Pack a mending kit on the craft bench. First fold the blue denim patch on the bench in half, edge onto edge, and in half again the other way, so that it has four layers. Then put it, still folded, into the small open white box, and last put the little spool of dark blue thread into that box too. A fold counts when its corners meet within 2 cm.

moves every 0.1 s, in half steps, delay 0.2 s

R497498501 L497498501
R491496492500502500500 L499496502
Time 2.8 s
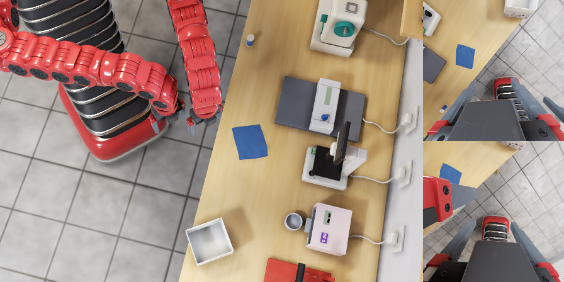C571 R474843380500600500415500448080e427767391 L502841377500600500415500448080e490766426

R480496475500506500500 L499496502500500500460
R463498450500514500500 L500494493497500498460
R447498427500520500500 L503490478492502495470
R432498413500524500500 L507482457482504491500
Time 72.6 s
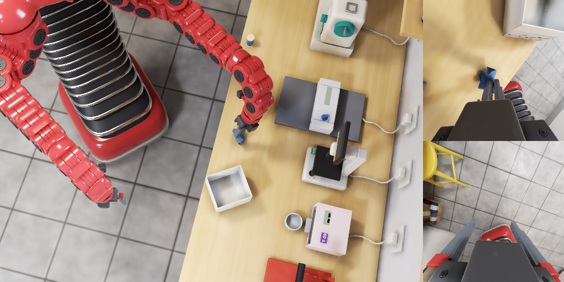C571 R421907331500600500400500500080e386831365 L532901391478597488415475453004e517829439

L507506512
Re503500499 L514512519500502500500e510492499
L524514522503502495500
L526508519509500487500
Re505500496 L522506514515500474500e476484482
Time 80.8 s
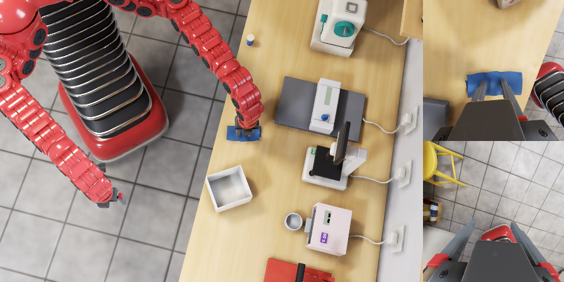C571 R421907331500600500400500500080e386831365 L539914397500600500400500503033e511834437

L499502502500598500500
L499502502500596500500
L497502501500586500500
L497502501500574500500
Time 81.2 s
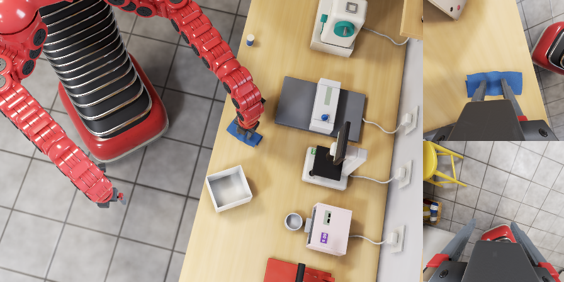C571 R421907331500600500400500500080e386831365 L539914397500600500419500558033e511834437

L493502503500562500500
L491502503500552500500
L490502505500544500500
L490502505500536500500
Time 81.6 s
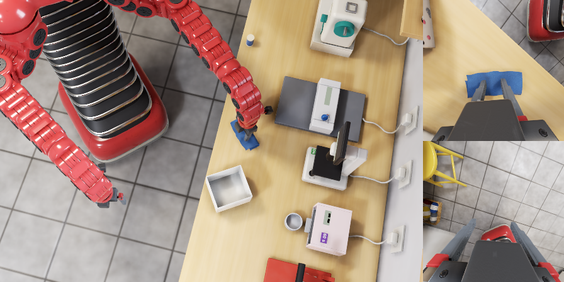C571 R421907331500600500400500500080e386831365 L539914397500600500450500587033e511834437

L494502506500524500500
hold
hold
hold
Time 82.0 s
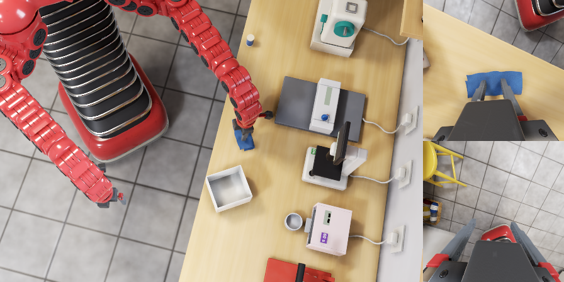C571 R421907331500600500400500500080e386831365 L537914397500600500475500597032e510834438

R512492493496494499490
R526488481491488499500
R547480468485478497500
R561476461482470498500
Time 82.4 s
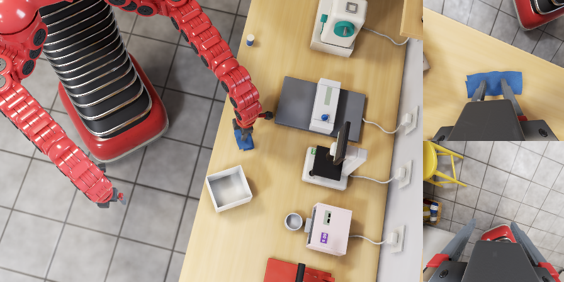C571 R422907330500600500400500500080e386831365 L537914397500600500477500597032e510834438

R569472456479466496500
R572472459477464495500e549502501 Le502504494
R573476471476464494500e538514511 Le499504497
R575480491478462493500
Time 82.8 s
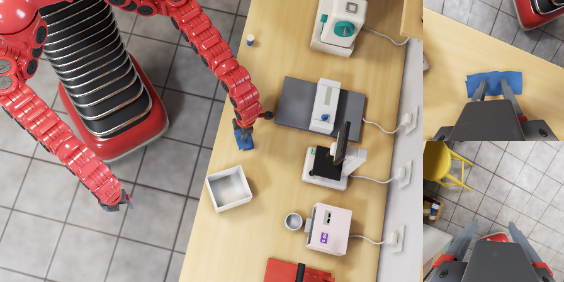C571 R431904324502600491401500484070e394828364 L537914397500600500477500597032e510834438

R574484510478462490500
R571484520479464489500 L499502502
R563488524483468489500e514550538 Le503504492
R556488520485472490500e529580540
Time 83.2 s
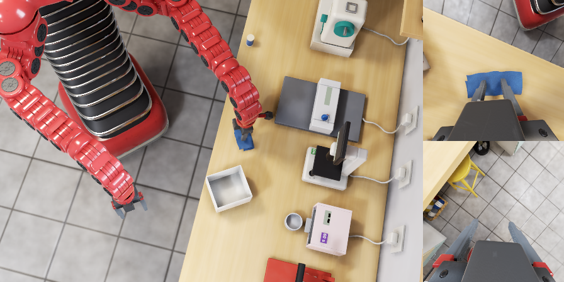C571 R444900321509597479407501462070e399830367 L537914397500600500477500597033e510834438

R544492517488478492500e539592547
R543496518488478492500e547580552
R551494524487472491500e553566558
R560494532483466489500e556560565
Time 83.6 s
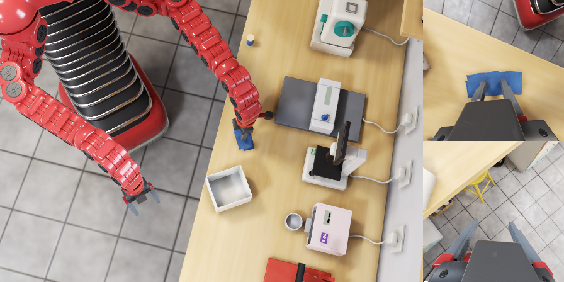C571 R455898325520594473416502446070e403840374 L537914397500600500477500597033e510835438

R563496539483464486500e551554569
R560498546485464486500e545550570
R556500553486462484500e540546567
R552500555488462485500e535544563
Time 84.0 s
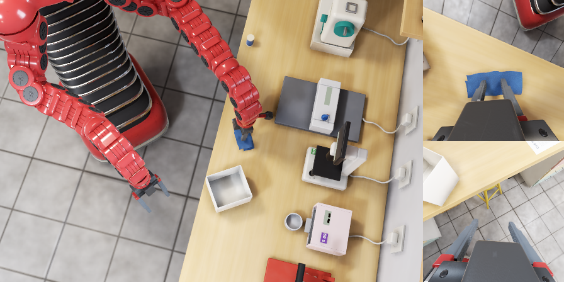C571 R465897329531590469428502431070e412850385 L537914397500600500477500597033e510834438

R551502557489462483500e527544553
R550502559489464483500e525542542
R551502557489464483500e518544535
R552502560489462483500e513542528 L497498501
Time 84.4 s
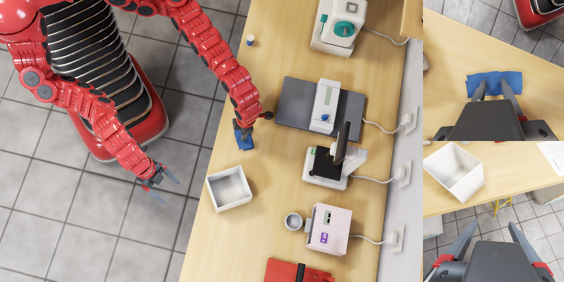C571 R474897339547584473446503416070e418857397 L537914397500600500477500597033e510834438

R552502560489462483500e506538520 L497492501500496500500e499500494
R556502565490462482500 L499482502500494500508
R560502570493462481500 L503470502
R564506577495462478500 L513464506498498499538
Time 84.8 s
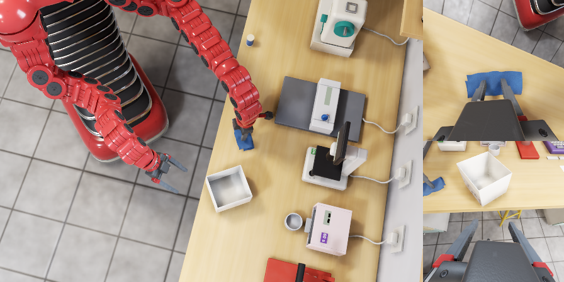C571 R483897347559578479463502407070e421865402 L537914397500600500477500597033e510834438

R565510583497462479500 L525470509
R566514586498462477500 L537480512
R568514587500462478500 L545490512
R571516589500464478500 L542498513
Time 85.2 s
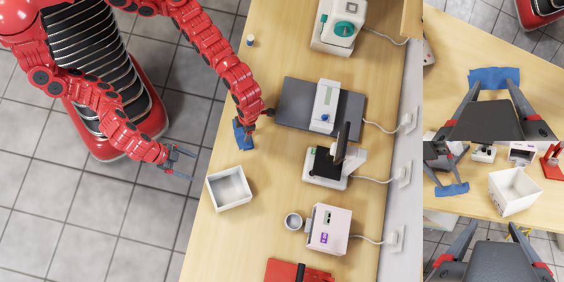C571 R495899362573568492489501401070e421869406 L539909398500600500474500597065e511832439

R574516588500466481500 L534502510
R576522592501470484500 L521502509
R578524586502474487500e516524482
R571522575501482491500
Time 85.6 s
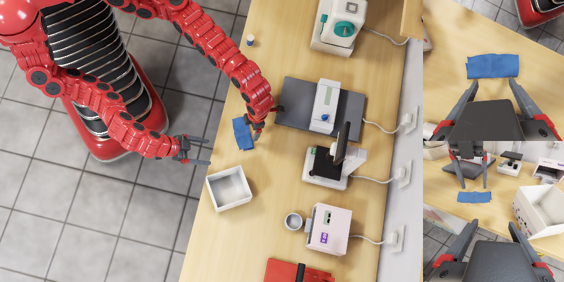C571 R508902377580559509511500401070e421873407 L547909400499600500474500597071e515832438

R558516561502486494500
R536512540 L497498501
R516504520
hold
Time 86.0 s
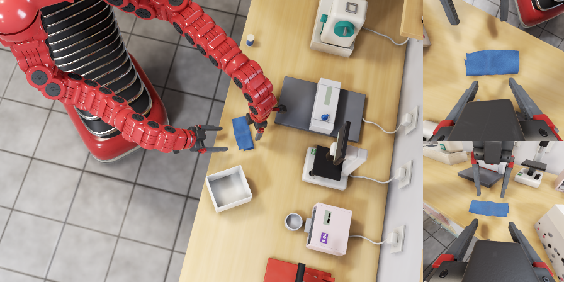C571 R521906391581555521525500403070e424875404 L548909400500600500474500597071e516831438

L496496502
hold
hold
hold
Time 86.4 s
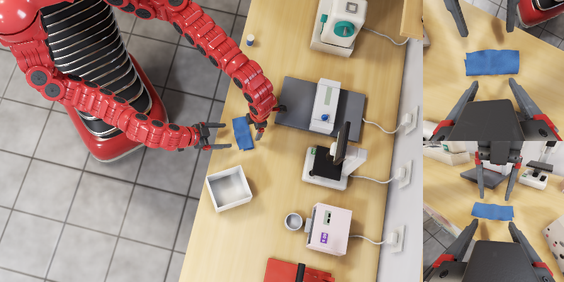C571 R524907394581554522526500403070e425874404 L549909401500600500474500597071e516831438

hold
R496496499 L497496498
hold
hold
hold
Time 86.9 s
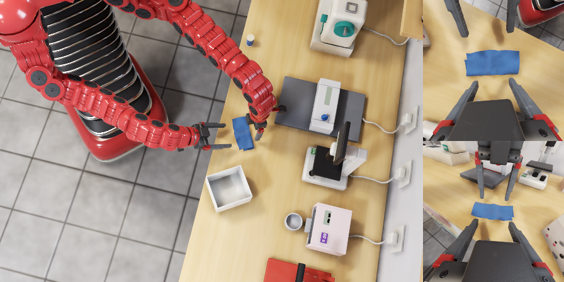C571 R523907393581554522526500403070e425874404 L548909400500600500474500597071e516831438

hold
R501502503501500496500 L499508504500504500500
R506506506502500489500 L499520504501506498500
R512510508504502483500 L497526505
R516512505505502477500 L492524502500504500500
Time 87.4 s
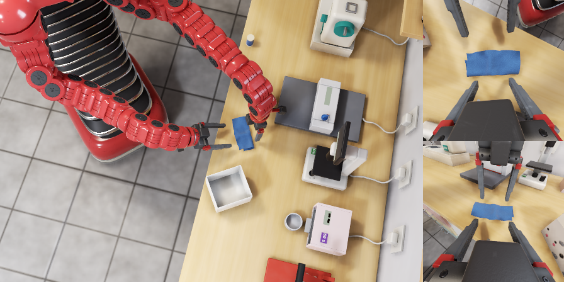C571 R524907393582553522526500403070e425875404 L549910400500600500475500597071e516831437

R516512505506504476500 L493514500500502500500
R516516505505504477500 L494506501
R517514506504504483500
R518512505
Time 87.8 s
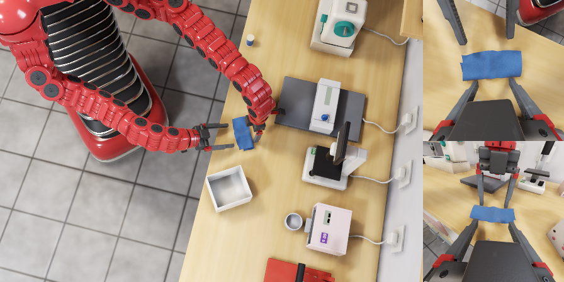C571 R526910395587543523525500403070e423880404 L548914400500600500477500597071e516834437

R516508505
R512506503
R511498502
R511498505
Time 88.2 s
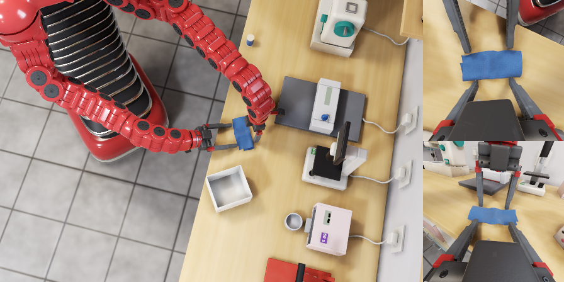C571 R530913396591536522524500403070e423882402 L548914400500600500477500597071e516834437

R512498508
R510498507
R508498505
R508496505
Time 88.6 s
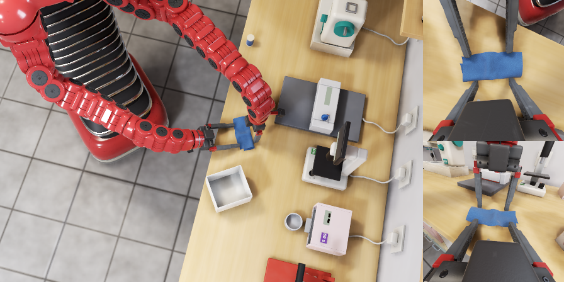C571 R532913396591536522524500403070e424881401 L548914400500600500477500597071e516834437

hold
hold
hold
hold
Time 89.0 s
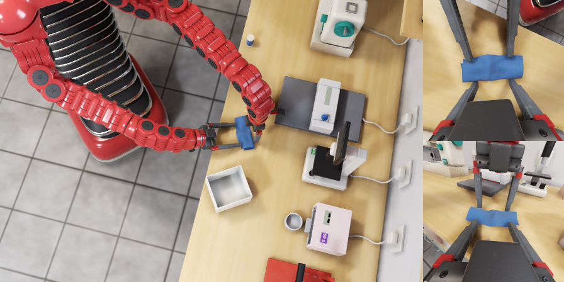C571 R534913397590537522524500403070e426880400 L548914400500600500477500597071e516834437

hold
R503492502499500504500
R506490502496502509500
R509488504495500516500
R506494506494500520500
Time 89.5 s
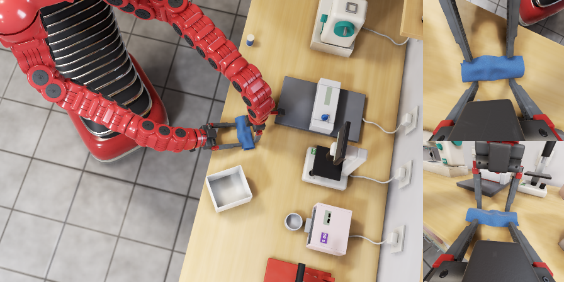C571 R535912397590538522524500403070e426879400 L548914400500600500477500597071e516834437

R507492504495500523500
R505498503495500526500
R504498501495500523500
R506496499494500520500
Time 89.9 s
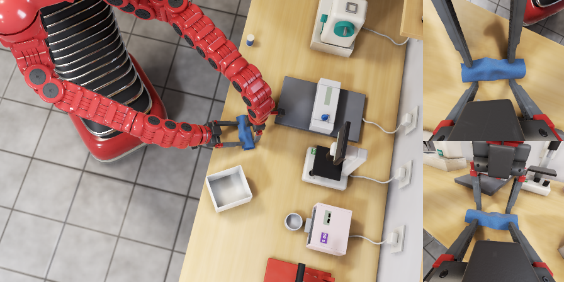C571 R536911397585548520523500403070e430868396 L548914400500600500477500597071e516834437

R503500502
hold
hold
R497498501
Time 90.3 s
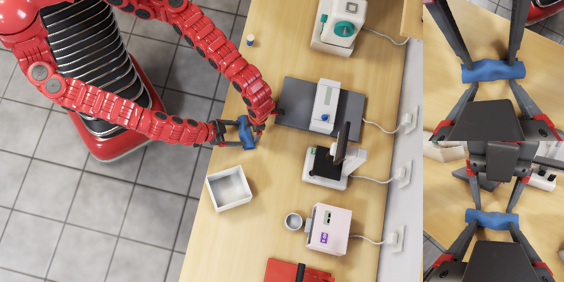C571 R538912398580557519524500403070e436857395 L548914400500600500478500597071e516834437

R497498501500502500500
hold
hold
hold
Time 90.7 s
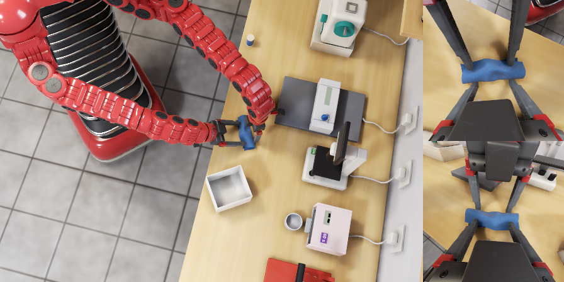C571 R538912397579558519523500403070e436857395 L548914400500600500477500597071e516834437

hold
R497498501
R497500501
hold
R497502501
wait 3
L506486502
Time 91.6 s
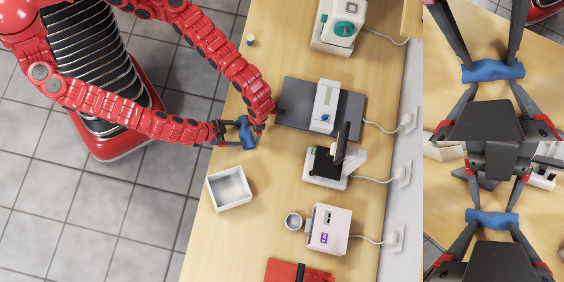C571 R538912397580557519523500403070e436857395 L548914400500600500477500597071e516834437

L512472503
L509458501
L496456499
L491468499
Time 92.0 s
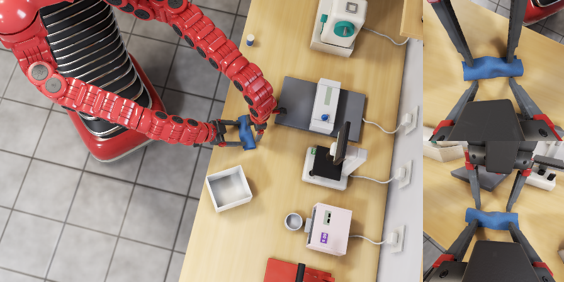C571 R538912397580557519523500403070e436857395 L549913401500600500477500597071e516833437

L493482503
hold
L497496501
hold
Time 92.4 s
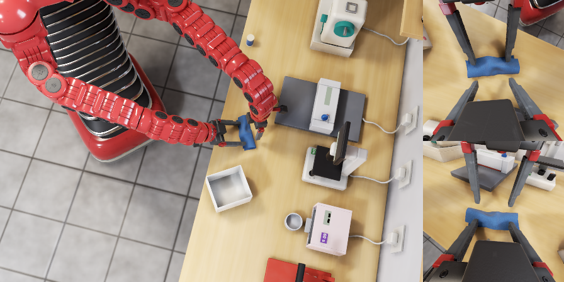C571 R538912397580557519523500403070e436857395 L549907401500600500477500597071e516830437

hold
L489498498498500499500
L479502496
L473508494497500501500
L474514495
L485518497
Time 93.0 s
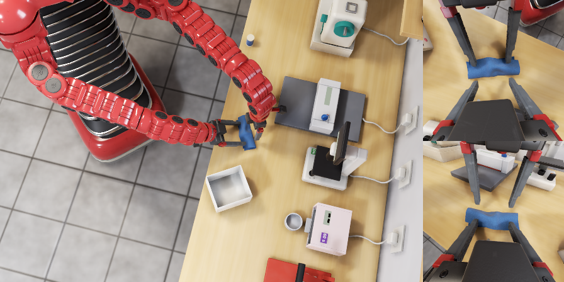C571 R538912397580557519523500403070e436857395 L548907400501600500477500597071e515831438

L493518500
L501516503
L503514502
L505512503
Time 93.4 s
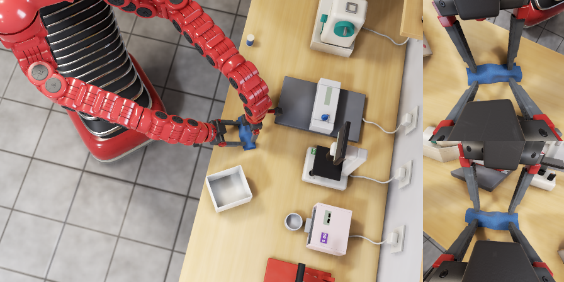C571 R538912397580557519523500403070e436857395 L545910399500600499478501597071e514833438

L503510502
hold
hold
hold
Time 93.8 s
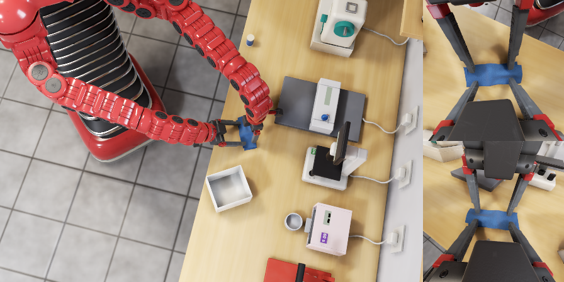C571 R538912397580557519523500403070e436857395 L546913400500600499477501597071e515834438

L497500501501500498500
L497502501
L497502501503502499500
hold
L497492501
